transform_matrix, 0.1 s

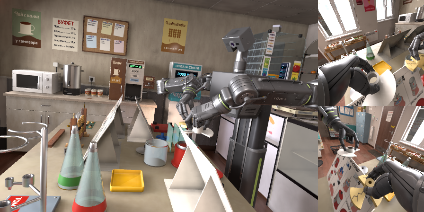R 430 156 315, -14 47 -87, 96 28 0, 15, tips 13 24 104, 20 51 105, 6 53 105, -9 35 47, -18 35 43. L 504 327 329, -22 -46 -86, -91 42 1, 31, tips 11 -16 104, 20 -59 105, 6 -60 105, -8 -36 47, -19 -35 43. Base. Camera 929 928 508, -40 -90 -17, -91 39 11
right matrix: -0.243 0.960 -0.138 0.430 0.835 0.280 0.473 0.156 0.493 -0.001 -0.870 0.315; gripper: 0.015; thumb: 0.013 0.024 0.104; index: 0.020 0.051 0.105; middle: 0.006 0.053 0.105; ring: -0.009 0.035 0.047; little: -0.018 0.035 0.043
left matrix: -0.359 -0.908 -0.216 0.504 -0.785 0.419 -0.457 0.327 0.505 0.006 -0.863 0.329; gripper: 0.031; thumb: 0.011 -0.016 0.104; index: 0.020 -0.059 0.105; middle: 0.006 -0.060 0.105; ring: -0.008 -0.036 0.047; little: -0.019 -0.035 0.043
base: 0.000 0.000 0.000

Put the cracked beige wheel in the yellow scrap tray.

right matrix: -0.243 0.960 -0.137 0.428 0.834 0.279 0.476 0.153 0.495 0.001 -0.869 0.317; gripper: 0.000; thumb: 0.014 0.043 0.097; index: 0.019 0.043 0.102; middle: 0.004 0.043 0.101
left matrix: -0.360 -0.908 -0.215 0.502 -0.787 0.419 -0.453 0.325 0.501 0.006 -0.865 0.331; gripper: 0.016; thumb: 0.013 -0.031 0.101; index: 0.019 -0.053 0.104; middle: 0.005 -0.052 0.103; little: -0.018 -0.035 0.043
base: 0.008 0.012 0.001
